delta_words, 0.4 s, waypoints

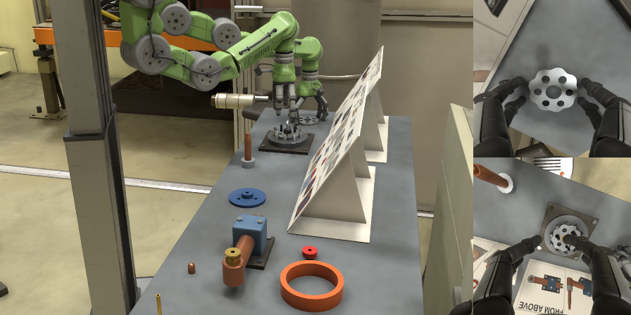R 132 559 1608, 0 100 0, -7 0 100, 33, tips 18 -23 147, 18 26 147, -18 59 146, -18 -59 147. L 244 685 1850, 0 100 0, -93 0 -37, 89, tips 19 53 146, 18 -53 147, -18 -53 147, -18 53 147. Base. Camera 699, -1 41 91, 100 2 0

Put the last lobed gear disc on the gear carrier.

R right 0 close 1i500500500m500500500r500500500 L left 1 down 3 tipaway 0 close 18t500493500i500514500m500514500r500487500 B500500500
